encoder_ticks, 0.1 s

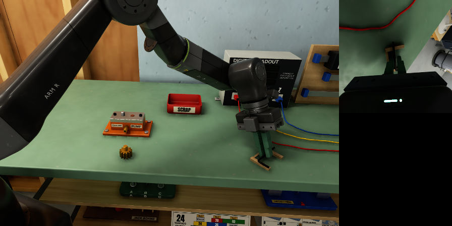R joints 39 59 59 -30 60 5, 486 -540 19, -21 -39 -90, -43 -79 44, 9. Torso joints 439. Camera -69 -455 415, 82 30 -49, 35 -94 2
2490,2715,2724,1708,2734,2101,9,439

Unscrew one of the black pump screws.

2482,2716,2743,1663,2724,2139,10,439
